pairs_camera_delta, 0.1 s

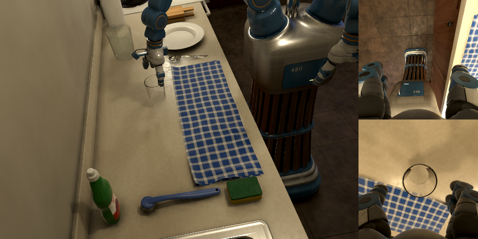R -95 -186 1223, -4 75 66, -40 -61 68, 108, tips 0 -66 116, 15 65 117, -15 64 117. L 475 -130 907, 12 70 70, -98 18 -2, 115, tips 0 72 116, 15 -71 117, -15 -71 117. Camera 850, -12 -70 -70

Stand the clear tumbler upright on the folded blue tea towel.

R: position x=-1 y=+5 z=+6 rotation rx=+0.1 ry=+0.4 rz=+0.3 grip=-1 thumb thumb_x=+0 thumb_y=+0 thumb_z=+0 index index_x=+0 index_y=-1 index_z=+0 middle middle_x=+0 middle_y=+0 middle_z=+0 | L: position x=+0 y=+0 z=+0
